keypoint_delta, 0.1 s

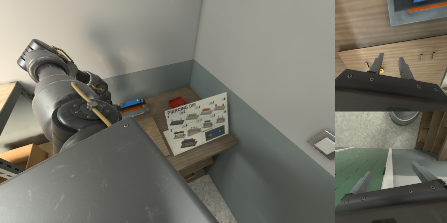R 574 363 -60, 0 100 0, -62 0 78, 110. L -355 686 548, 1 100 -1, 100 -1 2, 42. Base. Head 52 48. Camera 802, 0 74 67, 100 0 0

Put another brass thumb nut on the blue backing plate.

R500500500 L496507467495500510506500490 B500500500
